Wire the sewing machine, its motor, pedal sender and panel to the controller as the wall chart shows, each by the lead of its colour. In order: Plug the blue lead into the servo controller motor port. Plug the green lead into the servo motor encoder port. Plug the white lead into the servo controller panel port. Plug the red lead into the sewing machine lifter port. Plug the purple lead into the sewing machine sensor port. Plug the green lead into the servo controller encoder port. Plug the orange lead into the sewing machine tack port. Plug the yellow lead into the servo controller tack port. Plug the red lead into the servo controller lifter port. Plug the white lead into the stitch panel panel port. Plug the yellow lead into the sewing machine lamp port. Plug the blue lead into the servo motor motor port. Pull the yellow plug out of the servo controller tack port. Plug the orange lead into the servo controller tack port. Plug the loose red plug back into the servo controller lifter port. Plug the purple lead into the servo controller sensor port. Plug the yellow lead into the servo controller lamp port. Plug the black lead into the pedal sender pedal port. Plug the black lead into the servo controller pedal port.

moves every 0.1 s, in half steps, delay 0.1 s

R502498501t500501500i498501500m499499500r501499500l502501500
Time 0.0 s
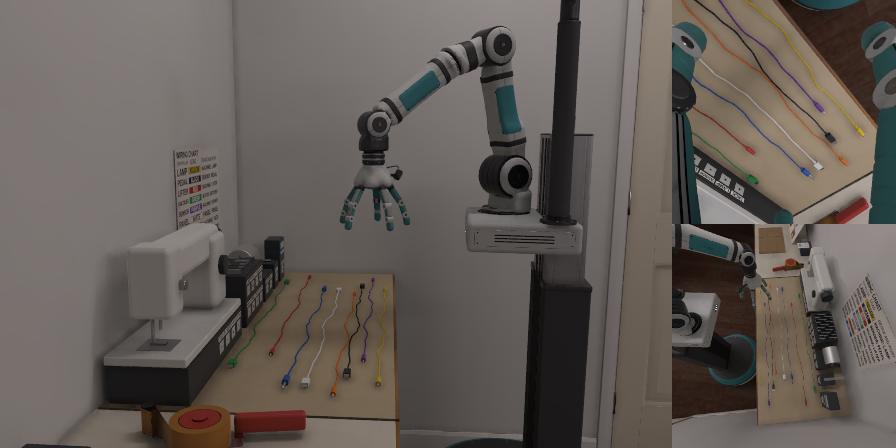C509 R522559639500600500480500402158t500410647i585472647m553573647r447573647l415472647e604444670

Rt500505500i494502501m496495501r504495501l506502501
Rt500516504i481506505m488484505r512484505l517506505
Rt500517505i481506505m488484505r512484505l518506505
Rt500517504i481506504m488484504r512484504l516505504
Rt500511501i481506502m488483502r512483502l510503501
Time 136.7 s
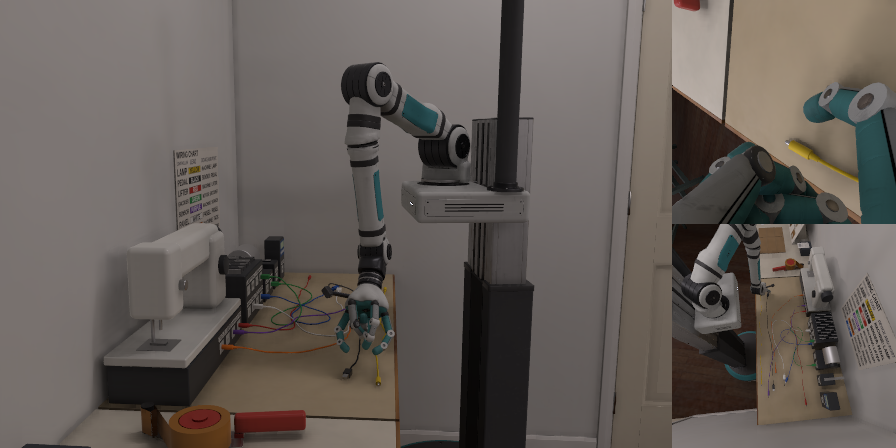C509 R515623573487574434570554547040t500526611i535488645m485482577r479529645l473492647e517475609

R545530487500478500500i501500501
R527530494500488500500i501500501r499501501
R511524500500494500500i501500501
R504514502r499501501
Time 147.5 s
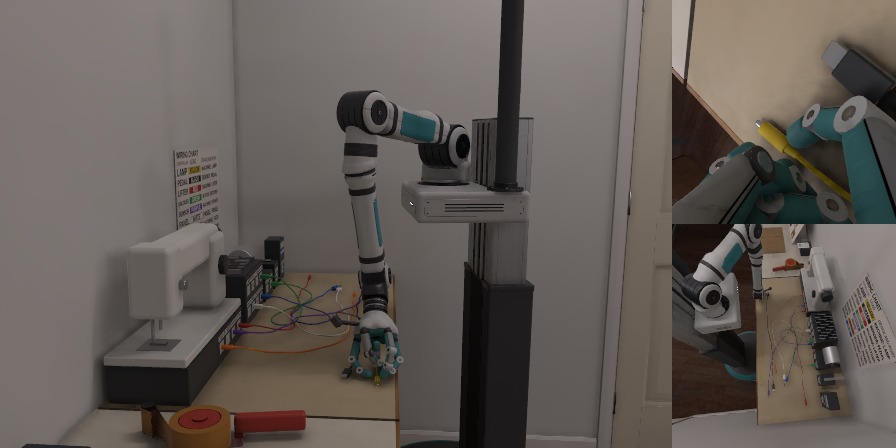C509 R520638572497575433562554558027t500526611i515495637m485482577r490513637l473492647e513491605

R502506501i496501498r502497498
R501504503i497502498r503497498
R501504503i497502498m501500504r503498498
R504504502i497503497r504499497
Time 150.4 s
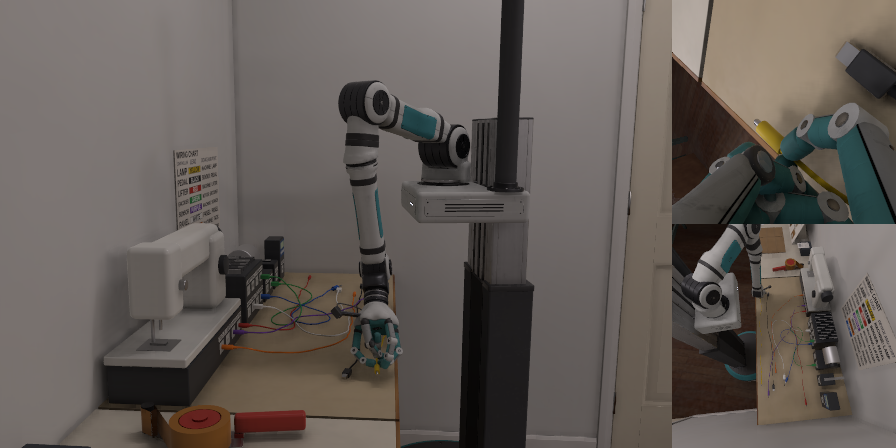C509 R520631573497574433562554557024t500525612i509498633m485481578r495509633l473492647e514484606

R481466571500520500500r502499499
R475474590500526500500i498502499m503502514
R469482602500530500500
R471492610500534500500
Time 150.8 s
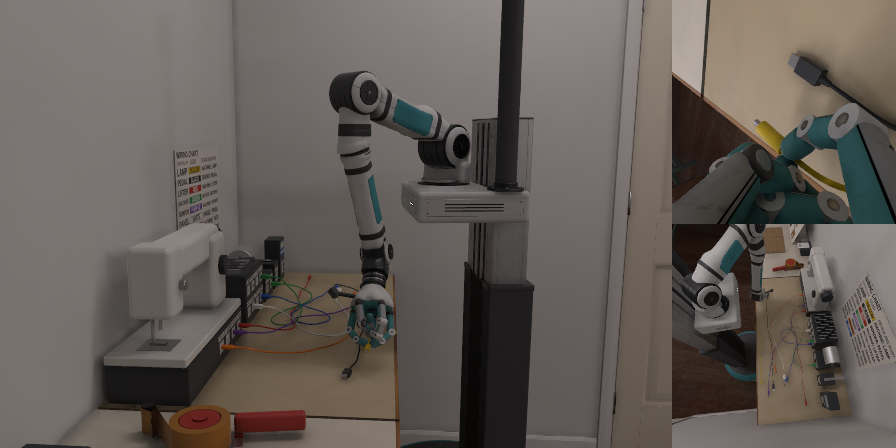C509 R514624591484574435571554545024t500525613i509498634m485481579r495509634l473492647e506478619

R470496611500536500500
R469496609500536500500
R468492606500538500500
R467492603500538500500
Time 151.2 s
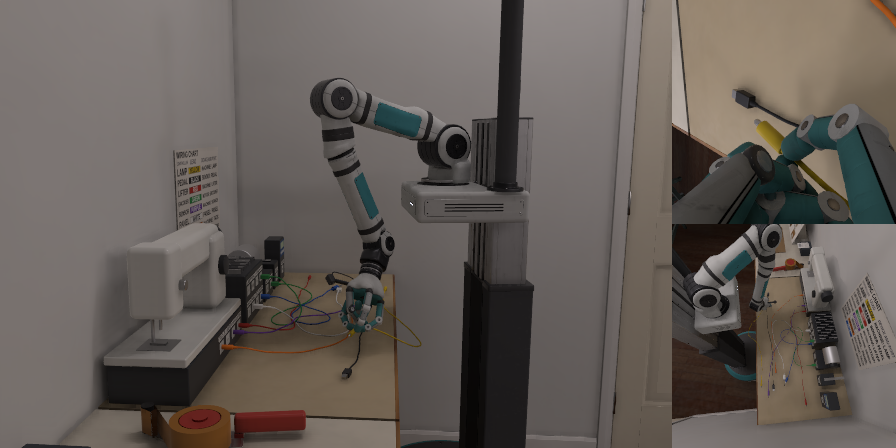C509 R507623614468574441581554524024t500525613i509499634m485481579r495509634l473492647e494481640

R463494602502538501500
R463498602502540501500
R464500600502540501500
R463500597500538500500
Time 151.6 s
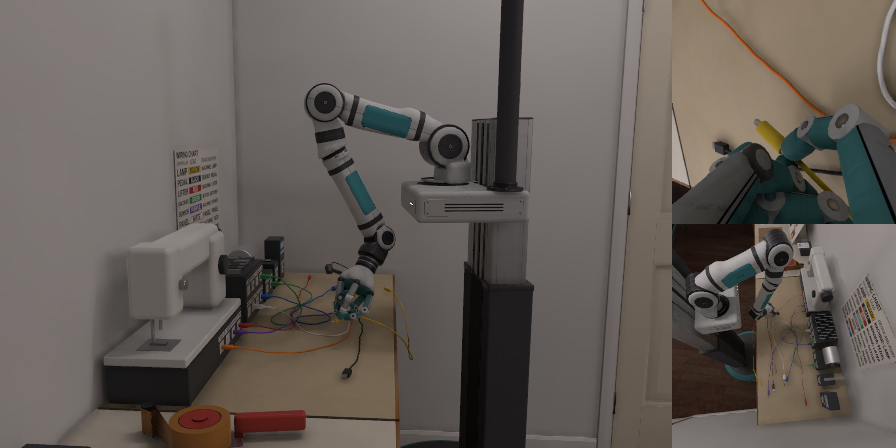C509 R499623634455575451584553503024t500525613i509499634m485481579r495509634l473492647e489482658

R459498596500538500500
R455500596500540500500
R449502598502540501500
R448504597502540501500
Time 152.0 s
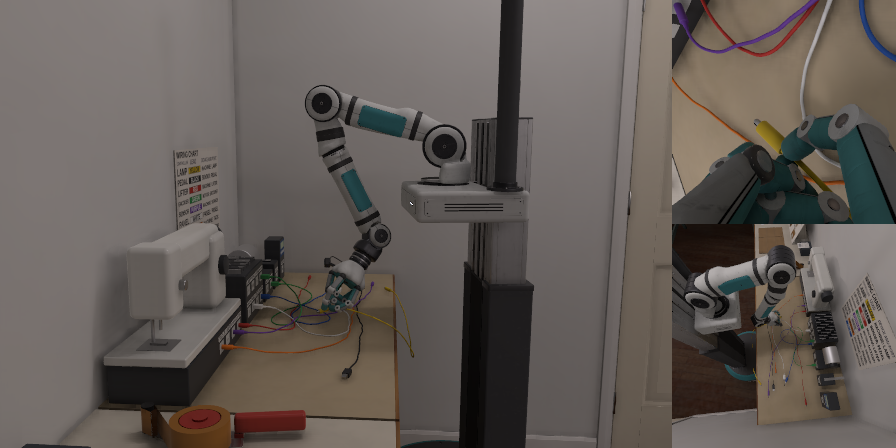C509 R488623657442575468581553476024t500525613i509499634m485481580r495509634l473492647e491481684

R446506596500538500500
R443504593500538500500
R438502588503538499500
R434502582503536499500
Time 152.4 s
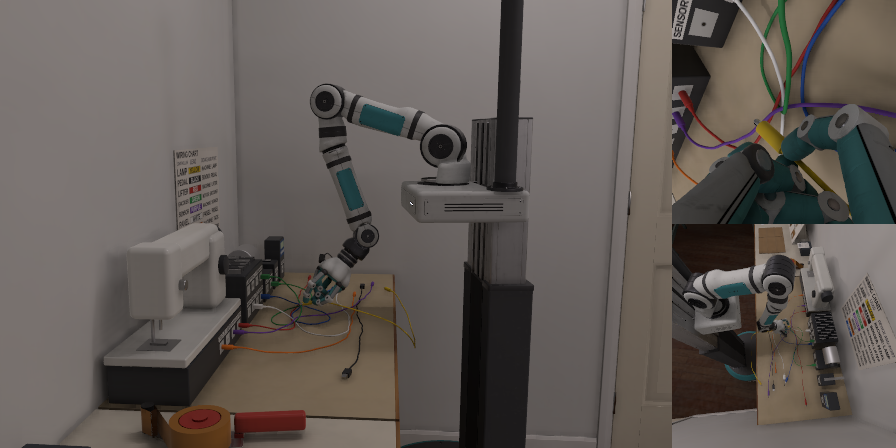C509 R477624675436575483573553457024t500525613i509499634m485481580r495509634l473492647e493480693

R430506578500534500500
R426510568500530500500
R424512556502526501500
R434512540503522499500
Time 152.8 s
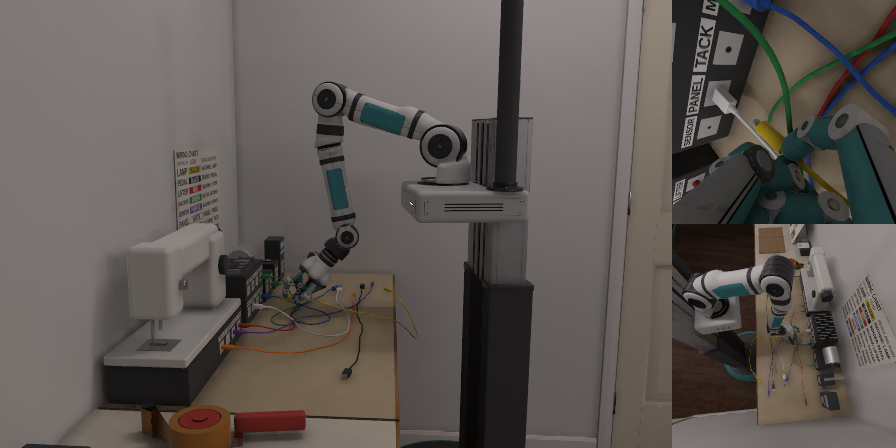C509 R462626692434575499561553441024t500525613i509499634m485481580r495509634l473492647e495478696

R445514526501516498500
R459514512500510500500
R473512507
R488506503
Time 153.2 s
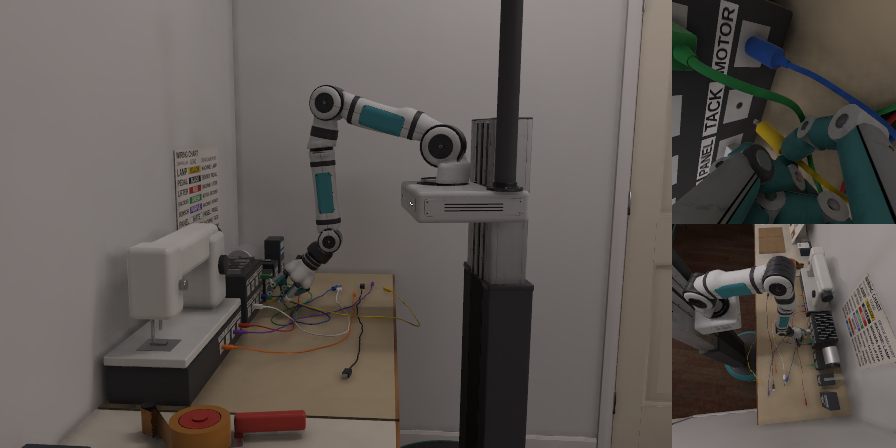C509 R450630697434575506555553435024t500525613i509499634m485481580r495509634l473492647e493481693

hold
R502498501
hold
hold
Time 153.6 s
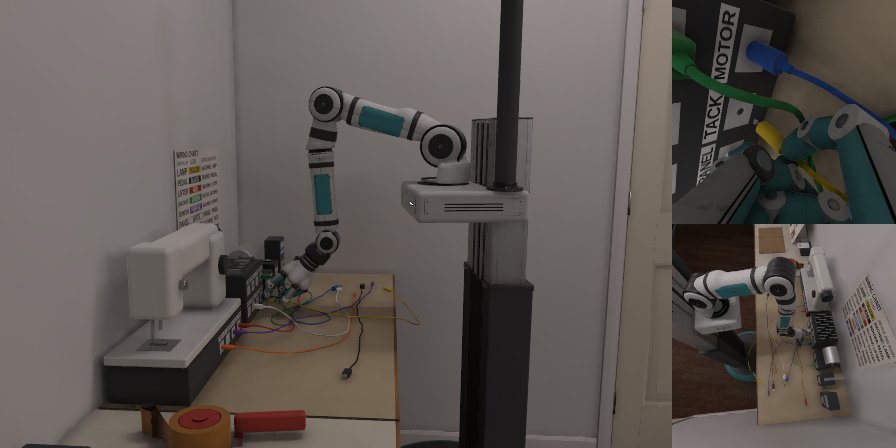C509 R450630697434575506555553435024t500525613i509499634m485481580r495509634l473492647e493481693

R497498501501500503500
R491500500501500507500
R488502501501498507500
R488502501501498507500
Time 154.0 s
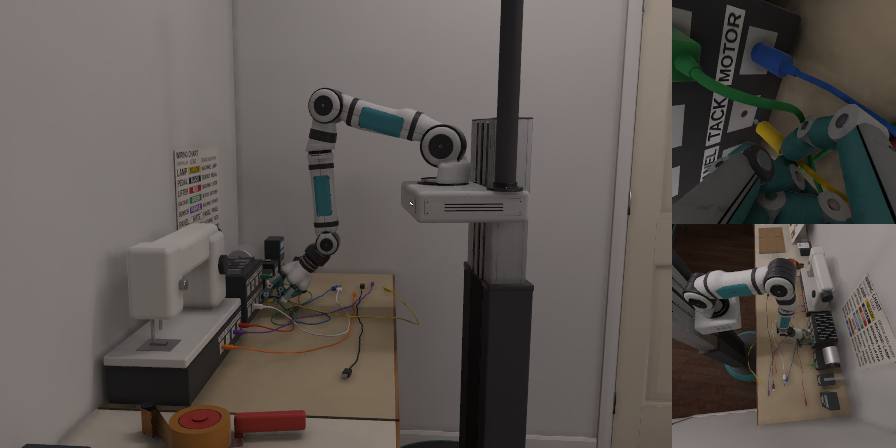C509 R448631697432573506554555436024t500525613i509499634m485481580r495509634l473492647e492482693

R490500502
R493498501
R493498501499500502500
R493498501
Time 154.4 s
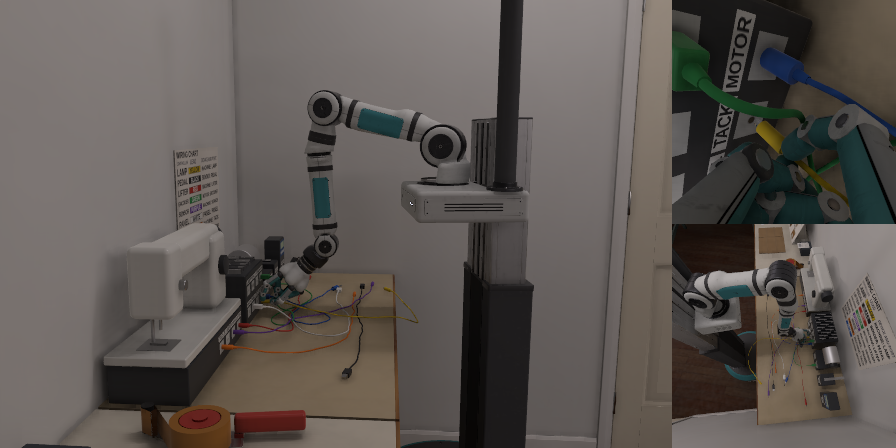C509 R446631697430571506553557436024t500525613i509499634m485481580r495509634l473492647e492484693

R493498501
R490496502
R490496502
R488496501
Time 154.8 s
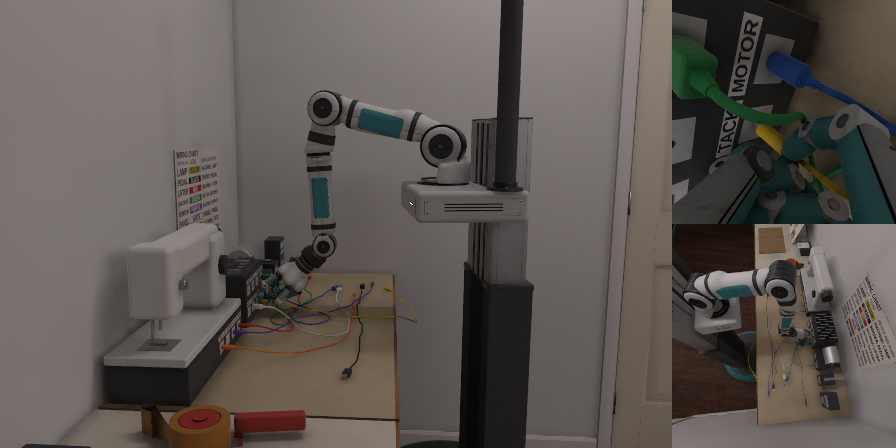C509 R444631698430571506552557436024t500525613i510499634m485481580r495510634l473492647e492484693

R490496502
Ri496500498
hold
hold
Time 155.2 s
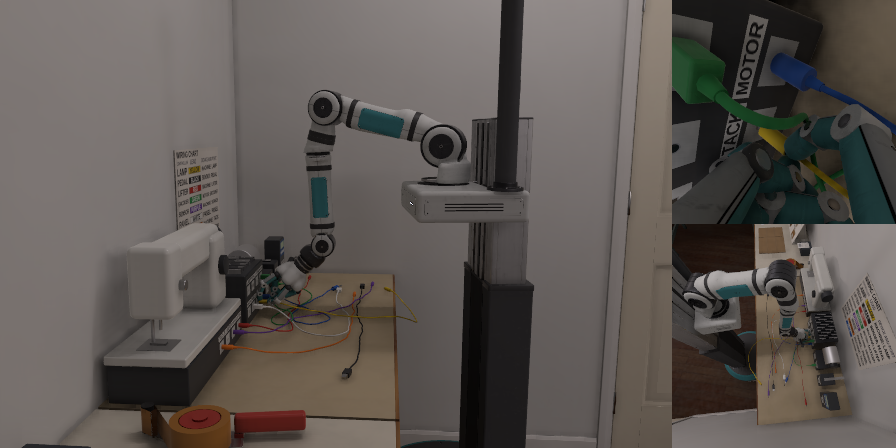C509 R444630698430571506553556436024t500524614i511500634m485481580r496511634l473492647e492484693

R490496502501488503500
R486494502500476504500
R480494504499472506500
R480494506499472506500
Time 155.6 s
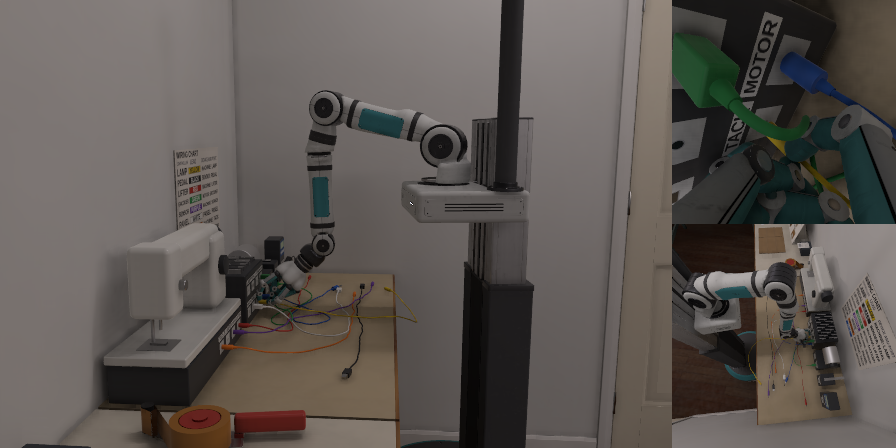C509 R443630697429571498558557442026t500525613i510501633m485481580r495513635l473492647e493484696

R478494505499476506500
R480496506500484504500i500499502
R489496506i499500500l495494503
R493496506499498502500l491488505
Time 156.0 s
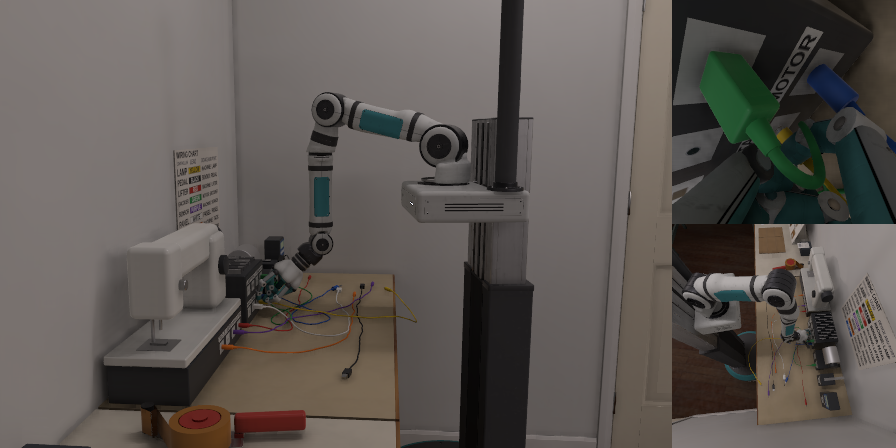C509 R440629698428568488565559452023t500525614i507500633m485481580r495508633l477497644e495485701

R494498504i499500499l489482505
R493502501l486481505
hold
R493498501l486481505
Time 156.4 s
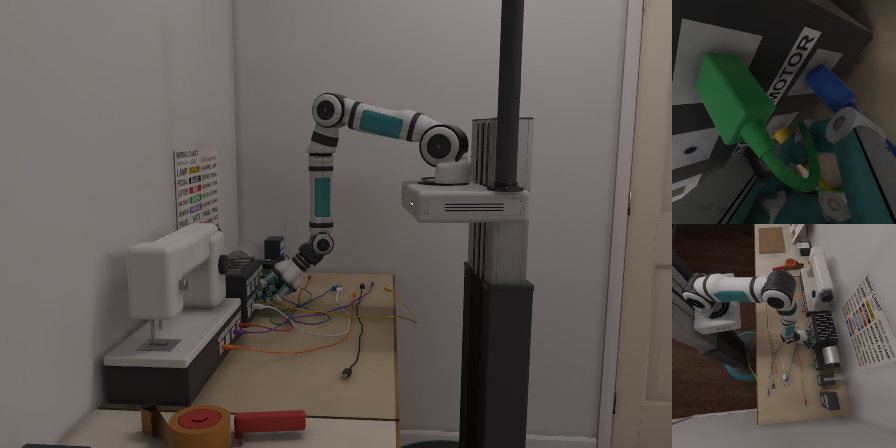C509 R440630698428568487565559452022t500524613i506500632m485481581r495507633l476494645e495486702

R497498501l486481504
R504500500
R506500501l486481504
R506500501l487484504
